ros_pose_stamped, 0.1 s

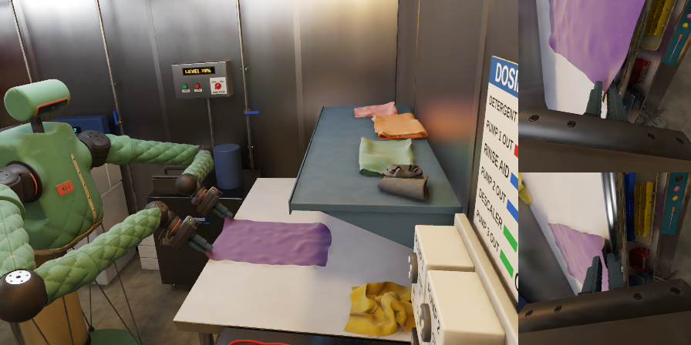R 715 -74 925, 75 12 -64, -64 -11 -76, 10. L 700 177 924, 78 -1 -62, -62 0 -78, 10. Base. Camera 1286 -1214 1646, -29 89 -34, 96 28 -8
right_pose: {position: {x: 0.7154, y: -0.0736, z: 0.9248}, orientation: {x: -0.693, y: 0.586, z: -0.274, w: 0.320}}
right_gripper: {position: 0.0105}
left_pose: {position: {x: 0.7002, y: 0.1767, z: 0.9242}, orientation: {x: -0.634, y: 0.639, z: -0.309, w: 0.306}}
left_gripper: {position: 0.0097}
base: {forward: 0.0000, left: 0.0000, turn_left: 0.000}

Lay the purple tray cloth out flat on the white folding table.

right_pose: {position: {x: 0.7119, y: -0.0739, z: 0.9200}, orientation: {x: -0.692, y: 0.586, z: -0.273, w: 0.321}}
right_gripper: {position: 0.0053}
left_pose: {position: {x: 0.6964, y: 0.1765, z: 0.9193}, orientation: {x: -0.633, y: 0.639, z: -0.309, w: 0.309}}
left_gripper: {position: 0.0048}
base: {forward: 0.0001, left: 0.0000, turn_left: 0.000}
